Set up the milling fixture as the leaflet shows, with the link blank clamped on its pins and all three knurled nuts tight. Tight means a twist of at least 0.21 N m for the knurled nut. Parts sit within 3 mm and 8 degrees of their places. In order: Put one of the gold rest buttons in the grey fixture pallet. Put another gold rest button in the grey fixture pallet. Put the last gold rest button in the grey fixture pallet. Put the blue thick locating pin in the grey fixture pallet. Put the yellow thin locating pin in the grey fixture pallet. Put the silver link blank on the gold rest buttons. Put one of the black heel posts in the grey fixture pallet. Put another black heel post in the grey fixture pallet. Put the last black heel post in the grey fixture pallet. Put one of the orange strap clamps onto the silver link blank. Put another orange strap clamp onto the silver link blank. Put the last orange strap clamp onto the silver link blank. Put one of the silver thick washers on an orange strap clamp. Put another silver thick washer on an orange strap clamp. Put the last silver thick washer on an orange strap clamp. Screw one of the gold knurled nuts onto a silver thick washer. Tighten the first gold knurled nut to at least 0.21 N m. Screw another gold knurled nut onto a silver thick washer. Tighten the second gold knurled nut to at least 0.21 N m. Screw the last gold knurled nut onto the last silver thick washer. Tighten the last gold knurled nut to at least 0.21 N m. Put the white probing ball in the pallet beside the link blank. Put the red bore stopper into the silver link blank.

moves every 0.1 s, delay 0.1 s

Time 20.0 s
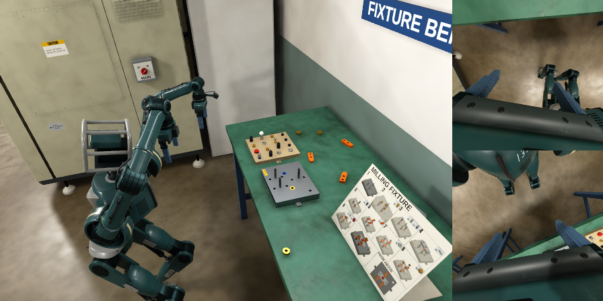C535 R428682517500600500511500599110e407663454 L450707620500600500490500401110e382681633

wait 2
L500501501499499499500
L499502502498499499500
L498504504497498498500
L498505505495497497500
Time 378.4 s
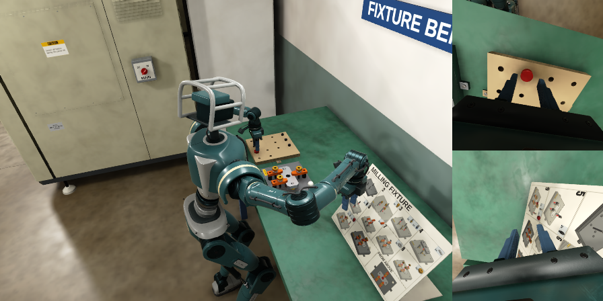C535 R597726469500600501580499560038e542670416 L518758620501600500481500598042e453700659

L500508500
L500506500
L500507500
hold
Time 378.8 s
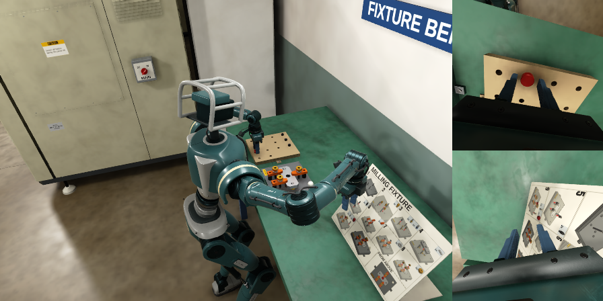C535 R597726469500600501580499560038e542670416 L518762620501600500481500598042e453701659

hold
L500500500
L500500500500500500460
L500500500500500500460
L500500500500500500460
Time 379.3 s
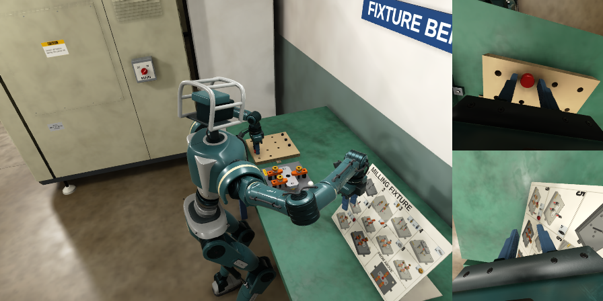C535 R597726469500600501580499560038e542670416 L518763620501600500481500598038e453701659

L500500500500500500467
hold
hold
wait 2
L499488500
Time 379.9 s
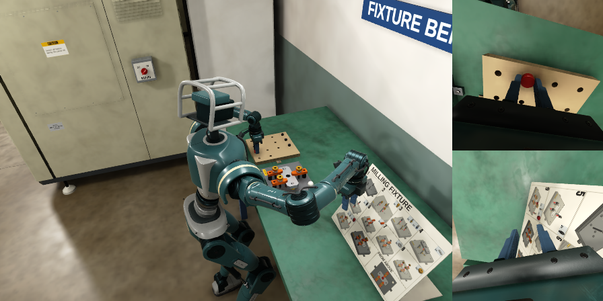C535 R597726469500600501580499560038e542670416 L518763620501600500481500598027e453701659

L499474499
L501461498
Re500500500 L504457495e509487501
L511462482
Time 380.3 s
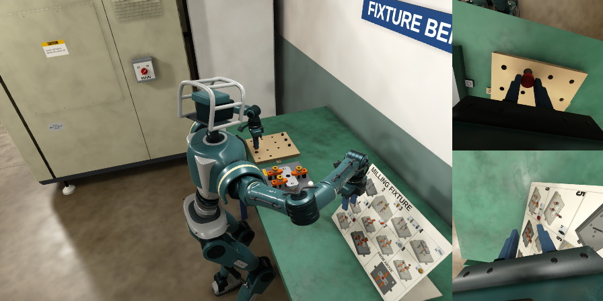C535 R597726469500600501580499560038e542670416 L518751620501600500481500598027e453699659

L518472468
L524484456500500501500
L526493450
L526498449e562494486
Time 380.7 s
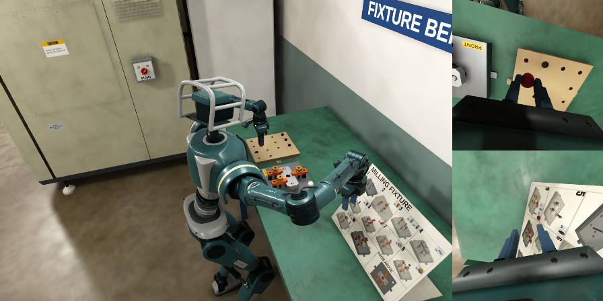C535 R597726469500600501580499560038e542670417 L525740605500600501481500598027e469695658

L526499450e559493481
L527499451e557494476
L528499451e554495472
L527500451e551496467
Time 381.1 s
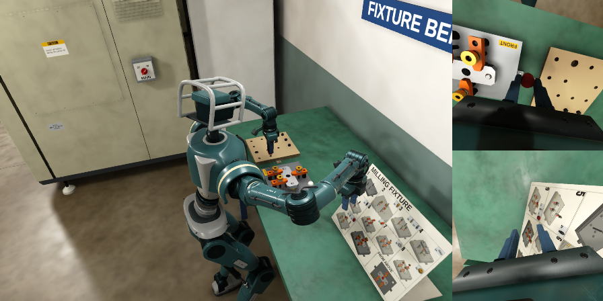C535 R597726469500600501580499560038e542670417 L536740584500600500481500598027e494692650

L526501452e545496466
L525500452500499499500
L524501453
L522504454
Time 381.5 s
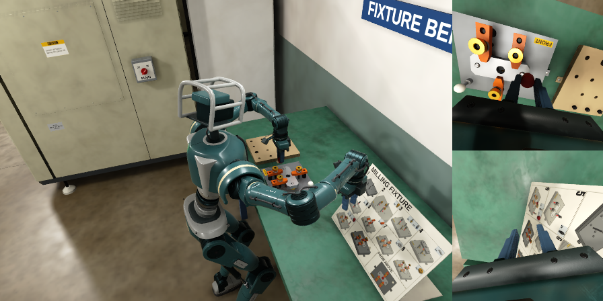C535 R597726469500600501580499560038e542670417 L546740564500600501480499598027e514690635

L519507461
L512513476
L504517491
L500513500
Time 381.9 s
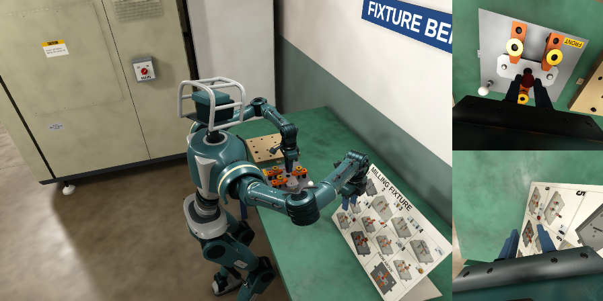C535 R597726469500600501580499560038e542670417 L552744550500600501480499598027e525692620

hold
hold
hold
L499503500
L498506500
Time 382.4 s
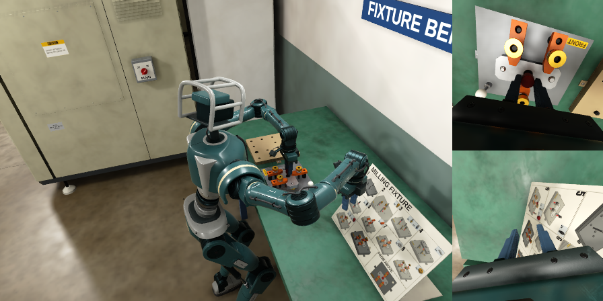C535 R597726469500600501580499560038e542670416 L552746550501600500480500598027e525694620

L498509500
L499509501
L500507501
hold
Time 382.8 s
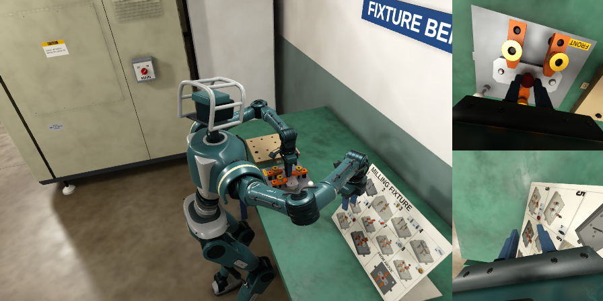C535 R597726469500600501580499560038e542670416 L552749550501600500480500598027e525695620

L500500500
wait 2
L500502500
L500505500
L500506500
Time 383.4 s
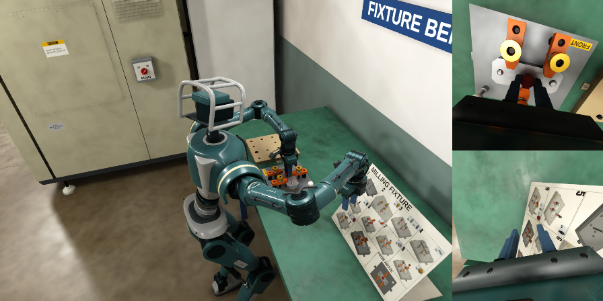C535 R597726469500600501580499560038e542670416 L552750550501600500480500598027e525696621

L500505500500500500514
L500503500500500500510
hold
hold
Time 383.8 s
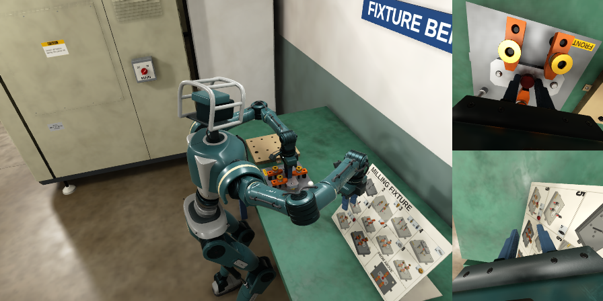C535 R597726469500600501580499560038e542670416 L552752551501600500480500598035e525697621

hold
hold
L500487500e500489499
L500473500
L499458500
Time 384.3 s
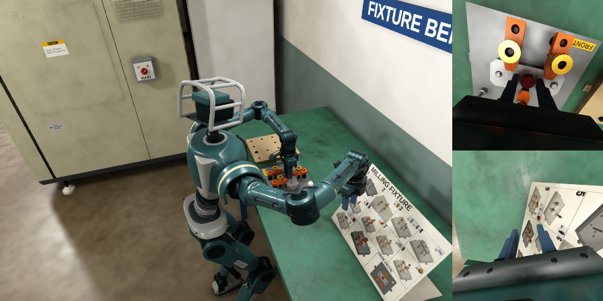C535 R597726469500600501580499560038e542671416 L552751551500600500480500598037e525696621

L497450500500500500540
L494445501500500500540
L489447502500500501540
L479461507500500501540e490478508
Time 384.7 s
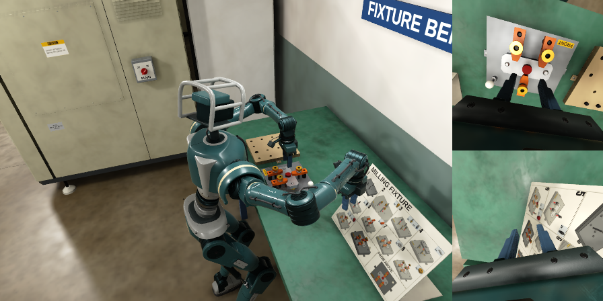C535 R597726469500600501580499560038e542671417 L550731551501600500480500598050e524686620

L470476511500500500540e486484515
L471493511500500500540
L479503507500500500533
L489506503
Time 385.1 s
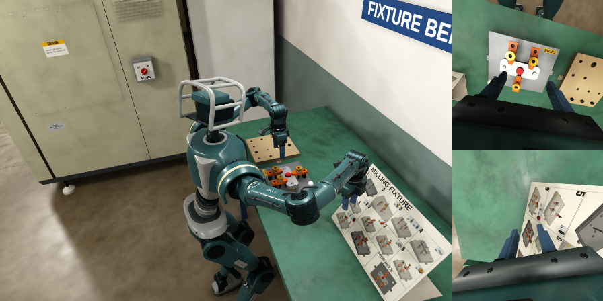C535 R597726469500600501580499560038e542670417 L540720554501600500480500598086e519679625

L496503501
hold
hold
hold
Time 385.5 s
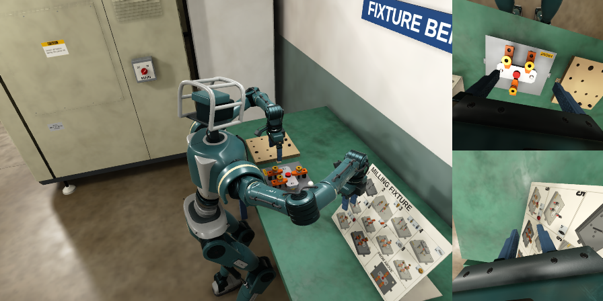C535 R597726469500600501580499560038e542670416 L537721555501600500480500598110e518680627

hold
hold
hold
hold
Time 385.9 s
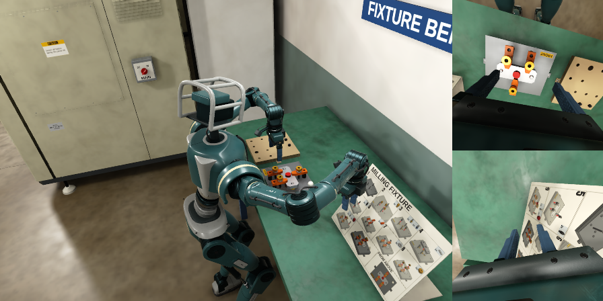C535 R597726469500600501580499560038e542670416 L538721555501600500480500598110e518680627

hold
hold
hold
hold
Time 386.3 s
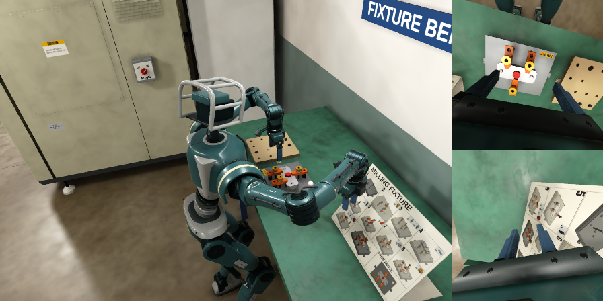C535 R597726469500600501580499560038e542670416 L538721555501600500480500598110e518680627

done
